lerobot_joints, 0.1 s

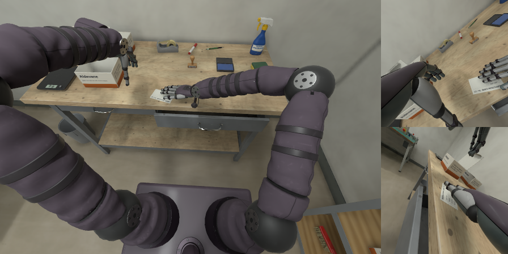R joints 4 48 32 105 -31 5 -26, 616 96 133, 11 22 -97, 41 88 24, 31, tips 61 118 83, 27 159 110, 4 170 116, -18 161 111, -41 133 100. L joints -3 10 -3 105 -33 30 17, 622 313 329, 0 0 -100, -100 0 0, 114, tips 15 24 137, 21 -109 141, 4 -109 141, -13 -110 136, -28 -111 118. Torso joints 505. Camera 43 5 789, 55 3 -84, 6 -100 0
{"right_j1.pos": 4.2, "right_j2.pos": 48.3, "right_j3.pos": 32.3, "right_j4.pos": 105.2, "right_j5.pos": -31.3, "right_j6.pos": 4.7, "right_j7.pos": -25.5, "right_grip.pos": 27, "right_thumb_x.pos": 61.2, "right_thumb_y.pos": 118.3, "right_thumb_z.pos": 83.1, "right_index_x.pos": 27.0, "right_index_y.pos": 158.9, "right_index_z.pos": 110.2, "right_middle_x.pos": 3.7, "right_middle_y.pos": 170.3, "right_middle_z.pos": 116.5, "right_ring_x.pos": -18.4, "right_ring_y.pos": 161.1, "right_ring_z.pos": 111.0, "right_little_x.pos": -40.8, "right_little_y.pos": 133.5, "right_little_z.pos": 99.8, "left_j1.pos": -3.1, "left_j2.pos": 10.4, "left_j3.pos": -2.7, "left_j4.pos": 105.2, "left_j5.pos": -32.9, "left_j6.pos": 30.0, "left_j7.pos": 17.5, "left_grip.pos": 100, "left_thumb_x.pos": 15.0, "left_thumb_y.pos": 24.4, "left_thumb_z.pos": 137.4, "left_index_x.pos": 21.1, "left_index_y.pos": -109.2, "left_index_z.pos": 140.6, "left_middle_x.pos": 4.0, "left_middle_y.pos": -109.3, "left_middle_z.pos": 140.5, "left_ring_x.pos": -12.6, "left_ring_y.pos": -110.0, "left_ring_z.pos": 135.9, "left_little_x.pos": -28.1, "left_little_y.pos": -111.1, "left_little_z.pos": 118.1, "t1.pos": 505.0}

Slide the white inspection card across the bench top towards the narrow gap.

{"right_j1.pos": 4.3, "right_j2.pos": 49.3, "right_j3.pos": 31.8, "right_j4.pos": 105.0, "right_j5.pos": -31.6, "right_j6.pos": 4.0, "right_j7.pos": -25.9, "right_grip.pos": 28, "right_thumb_x.pos": 61.2, "right_thumb_y.pos": 118.3, "right_thumb_z.pos": 83.1, "right_index_x.pos": 26.9, "right_index_y.pos": 159.0, "right_index_z.pos": 110.0, "right_middle_x.pos": 3.7, "right_middle_y.pos": 170.6, "right_middle_z.pos": 116.9, "right_ring_x.pos": -18.7, "right_ring_y.pos": 160.9, "right_ring_z.pos": 111.1, "right_little_x.pos": -41.5, "right_little_y.pos": 136.3, "right_little_z.pos": 96.1, "left_j1.pos": -3.1, "left_j2.pos": 10.4, "left_j3.pos": -2.7, "left_j4.pos": 105.2, "left_j5.pos": -32.9, "left_j6.pos": 30.0, "left_j7.pos": 17.5, "left_grip.pos": 100, "left_thumb_x.pos": 15.0, "left_thumb_y.pos": 24.4, "left_thumb_z.pos": 137.4, "left_index_x.pos": 21.1, "left_index_y.pos": -109.2, "left_index_z.pos": 140.6, "left_middle_x.pos": 4.0, "left_middle_y.pos": -109.3, "left_middle_z.pos": 140.5, "left_ring_x.pos": -12.6, "left_ring_y.pos": -110.0, "left_ring_z.pos": 135.9, "left_little_x.pos": -28.1, "left_little_y.pos": -111.1, "left_little_z.pos": 118.1, "t1.pos": 504.9}
